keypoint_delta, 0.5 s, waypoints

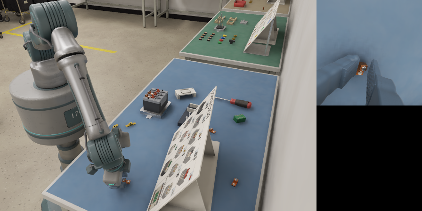R -139 703 584, 4 92 40, 8 -40 91, 19. Base. Camera 732, -1 57 82, 100 2 0

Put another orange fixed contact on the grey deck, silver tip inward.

R500514503 B500500500
